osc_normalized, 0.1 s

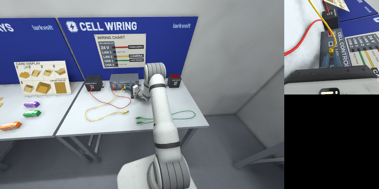R 757 53 53, 80 60 -6, 11 -4 99, 12. Base. Head -16 43. Camera 2 127 654, 70 -21 -68, -28 -96 0

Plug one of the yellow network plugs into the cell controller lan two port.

[0.010, -0.002, -0.001, -0.012, -0.003, -0.004, 1.00, 0.000, 0.000, 0.000, 0.000, 0.000]
